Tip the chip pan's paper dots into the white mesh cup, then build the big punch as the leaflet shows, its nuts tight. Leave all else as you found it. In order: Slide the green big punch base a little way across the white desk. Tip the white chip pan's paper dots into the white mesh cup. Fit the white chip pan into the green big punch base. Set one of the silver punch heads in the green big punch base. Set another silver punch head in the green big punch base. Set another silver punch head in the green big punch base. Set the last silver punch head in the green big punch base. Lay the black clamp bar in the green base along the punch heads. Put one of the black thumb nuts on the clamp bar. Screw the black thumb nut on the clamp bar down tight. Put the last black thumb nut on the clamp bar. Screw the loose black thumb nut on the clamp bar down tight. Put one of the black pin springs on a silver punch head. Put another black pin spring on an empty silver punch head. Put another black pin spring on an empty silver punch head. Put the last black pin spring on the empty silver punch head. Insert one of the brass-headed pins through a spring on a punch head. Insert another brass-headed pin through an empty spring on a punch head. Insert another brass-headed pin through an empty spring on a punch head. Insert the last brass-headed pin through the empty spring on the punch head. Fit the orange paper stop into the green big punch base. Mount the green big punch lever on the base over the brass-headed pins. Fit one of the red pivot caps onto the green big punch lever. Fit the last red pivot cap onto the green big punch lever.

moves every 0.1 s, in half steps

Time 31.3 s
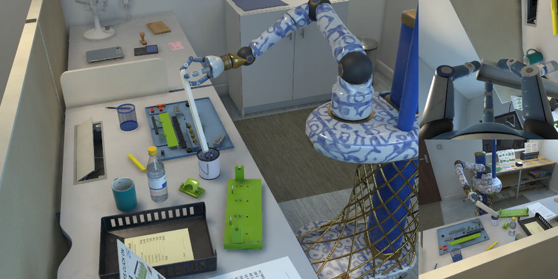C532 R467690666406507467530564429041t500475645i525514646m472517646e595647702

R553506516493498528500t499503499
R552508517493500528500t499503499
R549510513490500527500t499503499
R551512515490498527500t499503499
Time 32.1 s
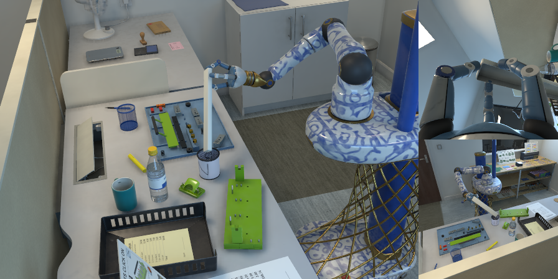C532 R489695673411467469504562422041t500475645i525514646m473517646e612671708

R545526514492498526500t499503499
R542528514492500526500t499503499
R541528512492500526500t499503499
R533524511494500522500t499503499
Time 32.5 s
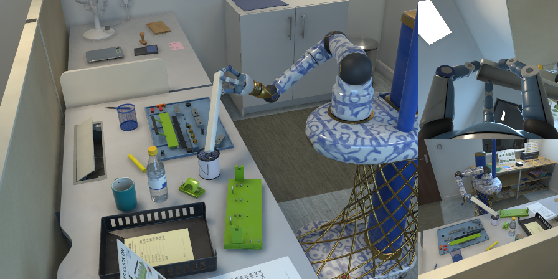C532 R499700675419449471493558419041t500475645i525514646m473517646e615684708

R522518506496500515500t499503499
R511510502497498510500t499503499
Rt499503499
Rt499503499
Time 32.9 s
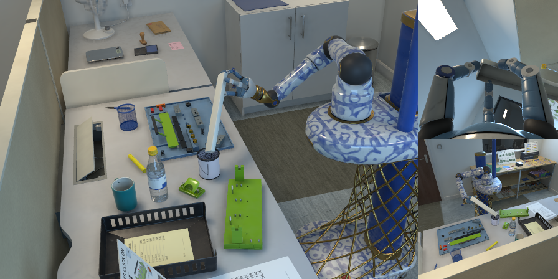C532 R501702676422444471490556418041t500475645i525513646m473517646e615689707

Rt499503499
Rt499503499
Rt499503499
Rt499503499
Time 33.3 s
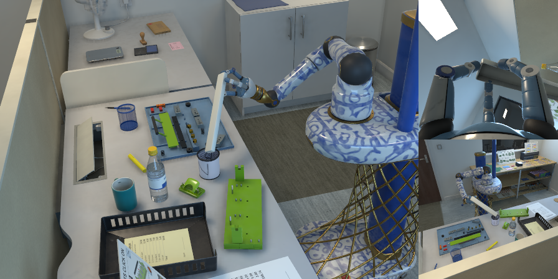C532 R501702676422444471490556418041t500475645i525513646m473517646e615689707

Rt499503499
Rt499503499
Rt499503499
Rt499503499
Rt499503499
Rt499503499
R490490497502502493500t499503499
R475478493505502486500t499503499
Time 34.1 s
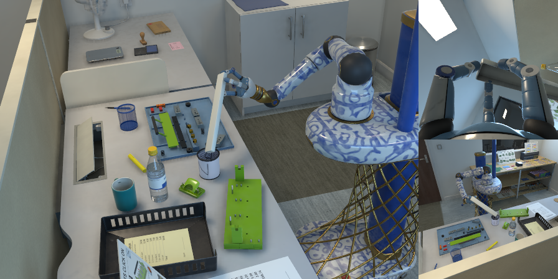C532 R500701676421446471491557418041t500475645i525513646m473517646e615688707

R451460487510500473500t499503499
R425446478515500457500t499503499
R408440468518500447500t499503499e469372498
R397446464519500441500t499503499e452366485
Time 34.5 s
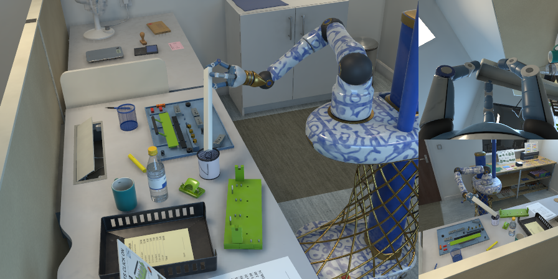C532 R485692672410472467507565424041t500475645i525513646m473517646e610668708

R391456466520502439500t499503499
R390466464520502439500t499503499
R404474466515502449500t499503499
R425484475511502460500t499503499
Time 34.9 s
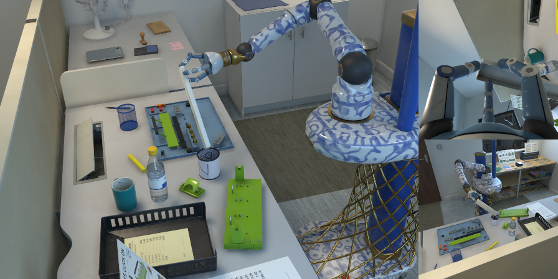C532 R463686664407514466534565433041t500475645i526513646m473517646e594643700

R442492485509502469500t499503499e444458464
R446498490510502470500t499503499e429420430
R438504486511502467500t499503499e401380374
R427504481512502462500t499503499e380386332
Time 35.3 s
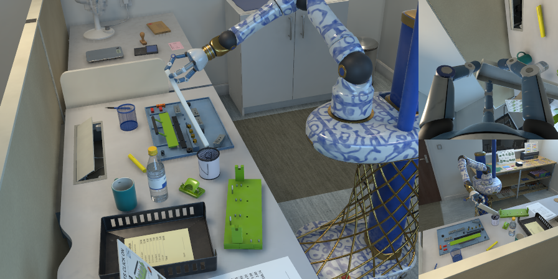C532 R450687660413537467549560437040t500476645i526513646m473517646e578628685

R423498479512502459500t499502499
R435496483511504465500t499502499
R453498487510504473500t499502499
R475502493507504485500t499502499
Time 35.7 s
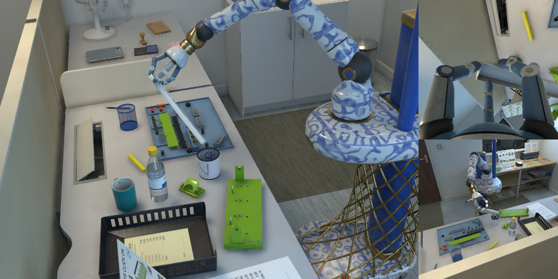C532 R438688657424558471562552441040t500476645i526513646m473517646e558619657

Rt499502499
Rt499502499
Rt499502500
Rt499502500
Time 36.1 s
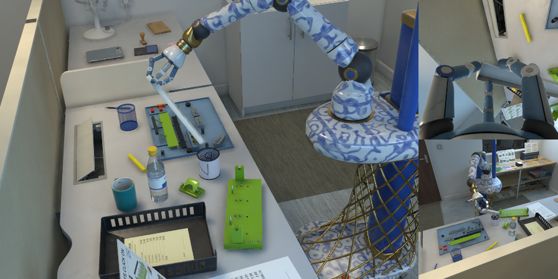C532 R436688656426561473563550441040t500476644i526513646m473517646e556620655

Rt499502500
R506502501500502497500t499502499i476497490
R520508503502508496500t499502499
R542514507504516492500t499502499
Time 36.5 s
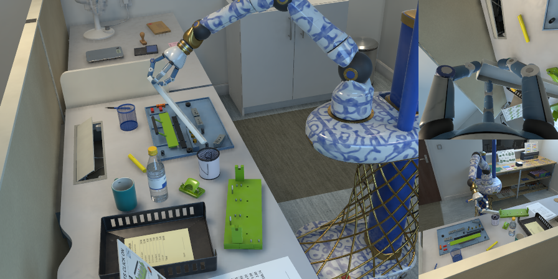C532 R438689657426563475562550440040t500476645i526513646m473517646e557618654

R571524513507528485500t499502499
R595534518510540480500t499502499
R606540519510546476500t499502499
R608542523508546474500t499501500
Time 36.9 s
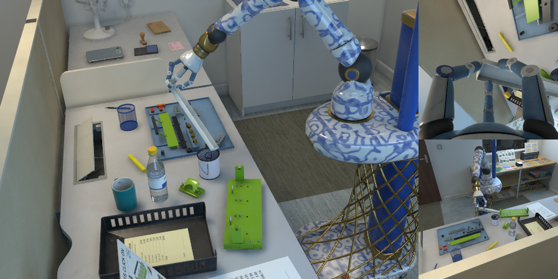C532 R456696660431572498551546428040t500476644i526513646m473517646e565607643

R609542524506548474500t499501500
R611542523503548473500t499501500
R611542523500548473500
R609542524499548471500
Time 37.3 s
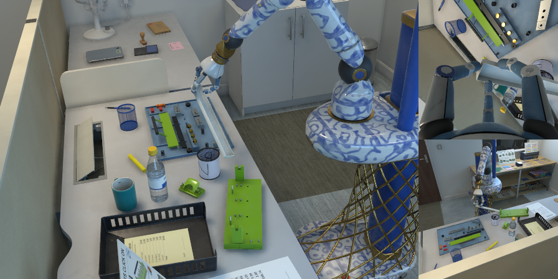C532 R479706666448583519532540414040t500476645i526513646m473517646e568602624

R608540525496548471500e483520401
R606540524494548472500t499502500e478526419
R606542524491550474500t499502500
R608542525488548474500t499501499
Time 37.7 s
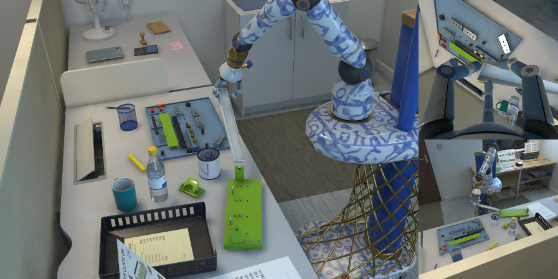C532 R503715671473592529507532405040t500476645i526513646m473517646e565606609

R606542527487548475500t499501499
R606544527486548478500t499501499
R603546526483546480500t499501500
R587552521484538485500t499501500
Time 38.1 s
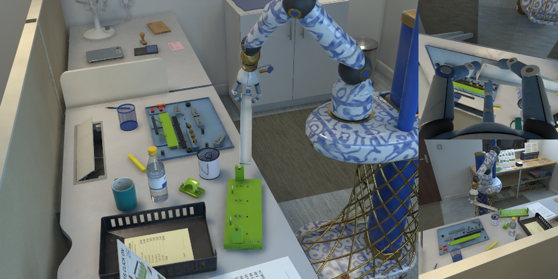C532 R526724676496597524478522405040t500476644i526513646m473516646e560610609

R562562514489526488500t499501500e463526537
R536570508494516492500t499501500
R515572504t499501500
R504568502t499502500
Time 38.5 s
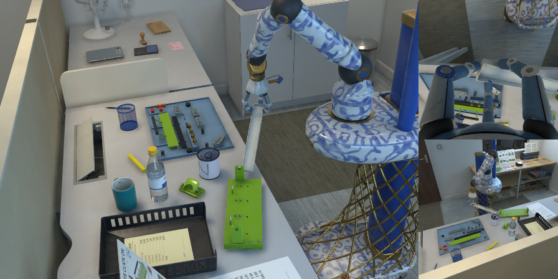C532 R535739678505598518467519408040t500476645i526513646m473516646e551617616

R500548500t499502500
R500526500t499502500
R499510498t499502499
R500502500t499502499
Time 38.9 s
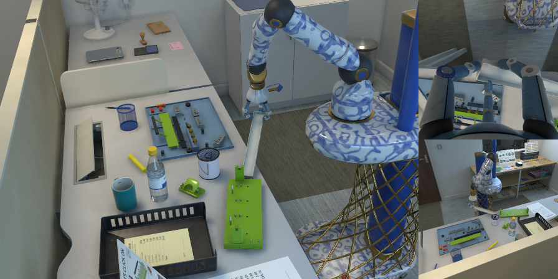C532 R535746678505598518467519408040t500476645i526513646m473516646e547621619

Rt499502499
Rt499502499
Rt499502499
Rt499502499
Rt499502499
Rt499502499
R500502497498500501500t499502500
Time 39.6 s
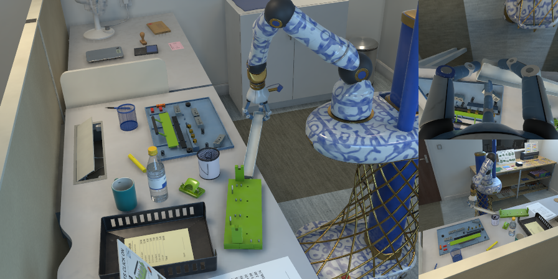C532 R535746678505598518467519408040t500476645i526513646m473516645e548621619

R501506494t499501500m525494490
R501512492496500501500t499502499
R501516487493500500500t499502499
R499516486491500501500t499502499
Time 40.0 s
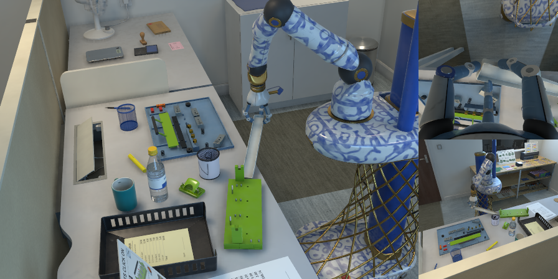C532 R535749676504599514467515407040t500476645i526513646m473516646e547621622

R501514487494500502500t499501499
R501510492496500501500t499501499
Rt499502500
Rt499502500
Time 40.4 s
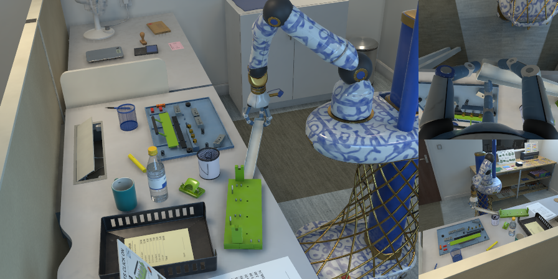C532 R535751675504599512466512407040t500476645i526513646m473516646e547621624

Rt499502500
Rt499501499
Rt499501499
R500500500t499501499
Rt499502500
Rt499502500
R499500496t499502500
R500500490t499501499
R501500484t499501499
R500500483t499501499m525495490
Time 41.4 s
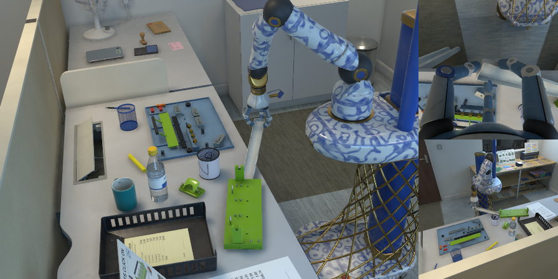C532 R535751673503599512467512407040t500476645i526513646m473516646e547621623

R499500486t499502500
R499500491t499502500
Rt499503499
Rt499503499
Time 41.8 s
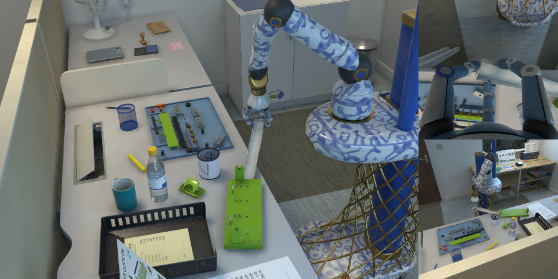C532 R535751672504599512466512407040t500474645i525512645m473514645e547621621

Rt499503499
R499500496t499503499
R500500500t499503499
R498496501t499503499
R498492501t499503499
R501488502
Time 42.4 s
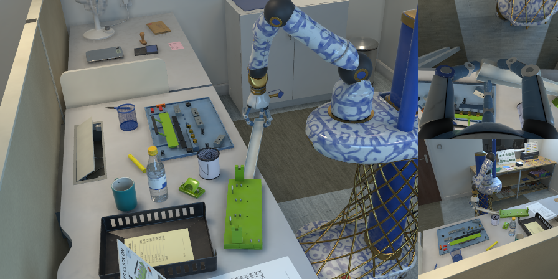C532 R535750672504599512467512407040t500475645i526513646m473515645e547620621

R503488500t499502500
R507492500t499502500
R512498499497500500500t499502500
R513508501496500501500t499502499
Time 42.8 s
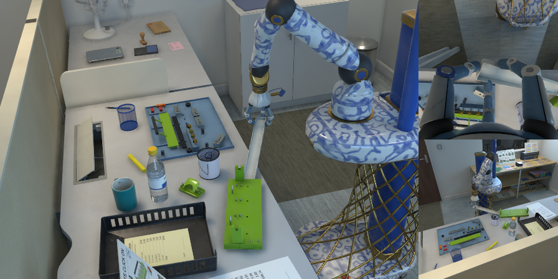C532 R537749672503599511467511406040t500475645i526513646m473515645e549619621

R510526503490500503500t499502499
R505540506484500505500t499502499
R503546508481500504500t499502500
R502546506481500504500t499502500e491526579
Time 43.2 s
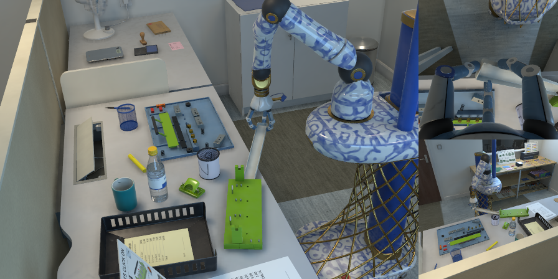C532 R538757673501600500466501406040t500475645i526513646m473515645e547622633

R501548504481498504500
R492544503484496505500t499503499
R476532498488490504500t499503499i476497491
R462518493492486503500t499503499
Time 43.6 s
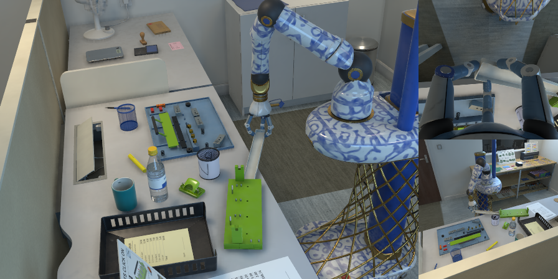C532 R535765675499600491470491405040t500473646i525511645m472513645e544629645

R460512489496486501500t499504499
R469510488496490501500t499505498
R482506489498494501500t499505498
Rt499506498i476500491
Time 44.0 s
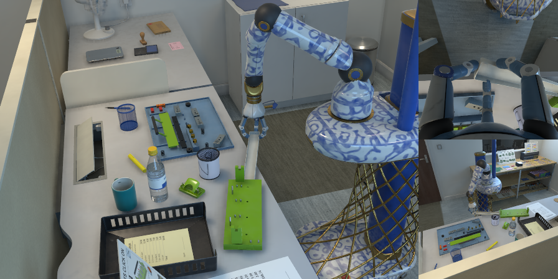C532 R530767674500599490476490403040t500472646i525510645m472512645e542633644

Rt499506498
Rt499506498
R497500492t499506498
R496502495t499506498
R494502499t499506498m525499491
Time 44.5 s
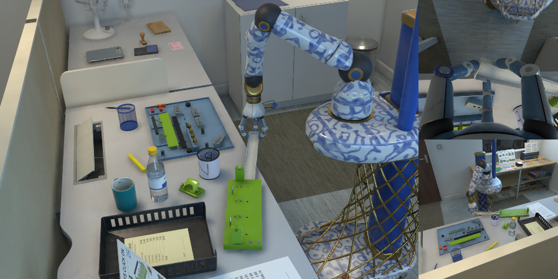C532 R530767674499599490476490403040t500472646i525510645m473512645e542633644

R490498503500498500500t499505498
R485490503503496500500t499505498m525499491
R483480500507496500500t499504499
R483470497512494499500t499504499
